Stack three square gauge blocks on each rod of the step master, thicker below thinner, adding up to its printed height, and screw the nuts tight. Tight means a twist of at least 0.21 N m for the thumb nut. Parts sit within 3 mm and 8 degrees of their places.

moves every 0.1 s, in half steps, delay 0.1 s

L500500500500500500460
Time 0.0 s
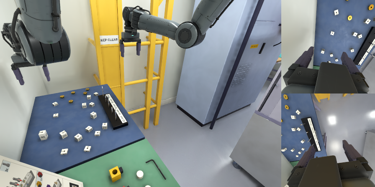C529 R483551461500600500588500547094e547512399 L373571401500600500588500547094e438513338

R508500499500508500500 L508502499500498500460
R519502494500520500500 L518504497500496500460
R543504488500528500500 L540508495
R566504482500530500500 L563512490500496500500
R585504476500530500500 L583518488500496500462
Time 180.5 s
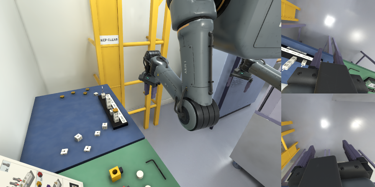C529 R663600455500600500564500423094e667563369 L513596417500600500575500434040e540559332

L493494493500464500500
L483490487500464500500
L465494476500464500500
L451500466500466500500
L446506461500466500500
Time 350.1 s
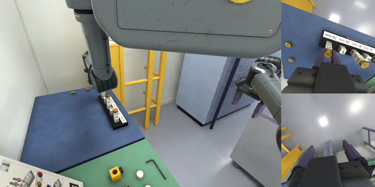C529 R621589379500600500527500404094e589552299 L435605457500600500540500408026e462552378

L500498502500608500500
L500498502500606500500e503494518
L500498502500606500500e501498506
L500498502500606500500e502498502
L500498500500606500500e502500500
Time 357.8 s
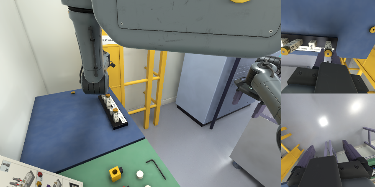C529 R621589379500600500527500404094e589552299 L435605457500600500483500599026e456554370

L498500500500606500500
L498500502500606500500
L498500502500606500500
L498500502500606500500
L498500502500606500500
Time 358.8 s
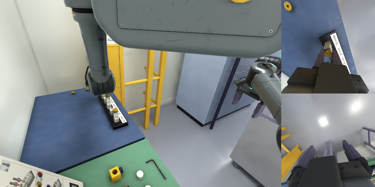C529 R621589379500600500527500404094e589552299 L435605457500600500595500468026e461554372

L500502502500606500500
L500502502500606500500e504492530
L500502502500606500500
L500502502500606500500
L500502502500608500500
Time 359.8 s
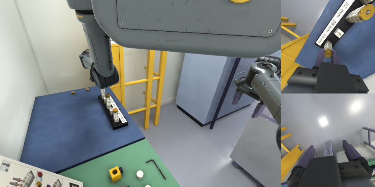C529 R621589379500600500527500404094e589552299 L435605457500600500426500433026e462551381

L500502500500606500500e498500500
L500502500500588500500e498500500
L500502500500558500500
L500502500500532500500
hold
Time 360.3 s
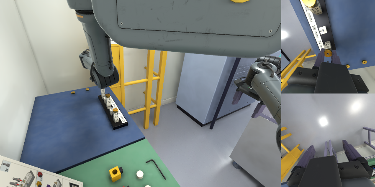C529 R621589379500600500527500404094e589552299 L435605457500600500400500504026e462551382

hold
L500502500500498500512
hold
hold
hold
L498500500
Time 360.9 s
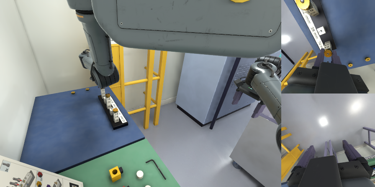C529 R621589379500600500527500404094e589552299 L435605457500600500400500507038e462551382

hold
L500498502500496500500
L500500500500482500500
L500500500500462500500
L500500500500432500500
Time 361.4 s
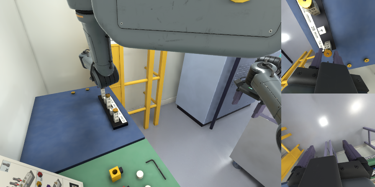C529 R621589379500600500527500404094e589552299 L435605457500600500400500496038e462551381

L502500500500406500500
L500500498500396500500
L500500500500394500500
L500500500500392502500
L500500500500394502500
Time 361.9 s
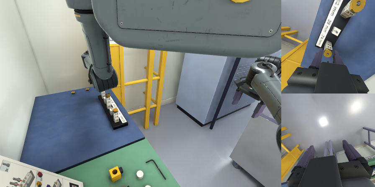C529 R621589379500600500527500404094e589552299 L435605457500600500443500418038e461553375

L500502500500394500500
L500500500500394500500
L500500500500394500500
L500500500500394500500
L500500500500394500500
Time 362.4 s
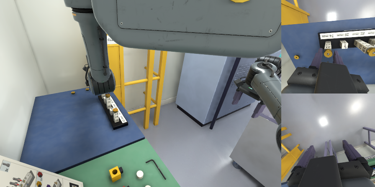C529 R621589379500600500527500404094e589552299 L435605457500600500551500414038e460554371

L500500500500394500500
L500500500500394500500
L500500500500394500500
L500500500500394500500
L500500500498394500500
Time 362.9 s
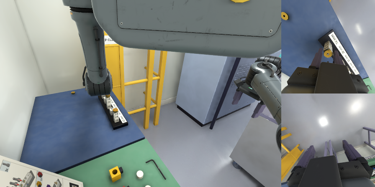C529 R621589379500600500527500404094e589552299 L435605457500600500599500490038e457554369

L500500500498394500500
L500500502500394500500
L500500500500394500500
L500500500500394500500
L500500500500394500500
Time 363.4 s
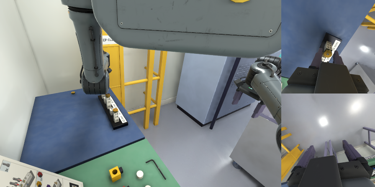C529 R621589379500600500527500404094e589552299 L435605457500600500560500580038e454553371

L500500500500394500500
L500500500498394500500
L500500500498394500500e480492526
L500498502500394500500
L500500500500394500500
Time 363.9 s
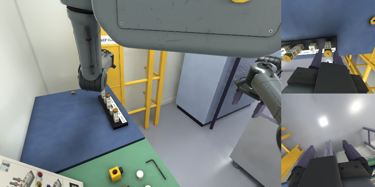C529 R621589379500600500527500404094e589552299 L435605457500600500461500592038e450552377

L500500498500394500500e492496510
L500500500500394500500e498500500
L500500500498394500500e500500498
L500500500498394500500e500500500
L498500500500392500500e500500500
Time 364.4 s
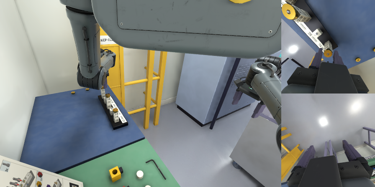C529 R621589379500600500527500404094e589552299 L435605457500600500401500514038e449551378

L500500500500400500500e500500500
L500500500500428500500
L500500500500456502500
L500500500500478500500
hold
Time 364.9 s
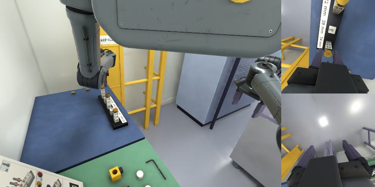C529 R621589379500600500527500404094e589552299 L435605457500600500415500447038e449551379

hold
L500500500500502500462
hold
hold
hold
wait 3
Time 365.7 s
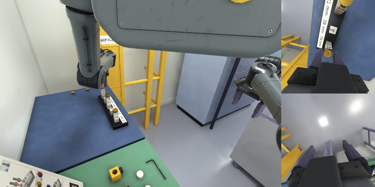C529 R621589379500600500527500404094e589552299 L435605457500600500415500447038e449551379

hold
L500500500
hold
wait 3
L500500500500508500500
L500500500500524500500
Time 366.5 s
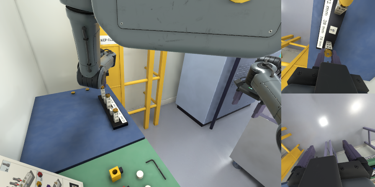C529 R621589379500600500527500404094e589552299 L435605457500600500414500449026e449551379

L500500500500552502500
L500500500500582502500
L500500500500598500500
L500500500500604500500
L500500500500604500500
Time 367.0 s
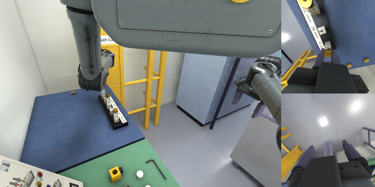C529 R621589379500600500527500404094e589552299 L435605457500600500403500523026e452552375

L500500500500602500500
L498500500500602500500
L498500500500602500500
L498500500500602500500
L498500500500604500500
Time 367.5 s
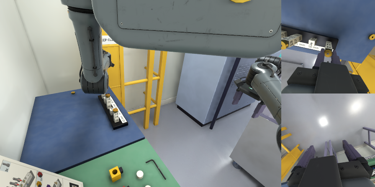C529 R621589379500600500527500404094e589552299 L435605457500600500467500594026e455554371

L498500500500604500500
L498500500500602500500
L498500500500602500500
L498500502500602500500
L498500502500602500500
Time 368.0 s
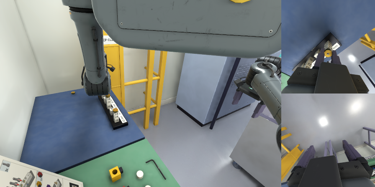C529 R621589379500600500527500404094e589552299 L435605457500600500562500579026e458554369

L498500502500602500500
L498502502500602500500
L498502502500602500500
L498502502500604500500
L498502502500604500500e508496521
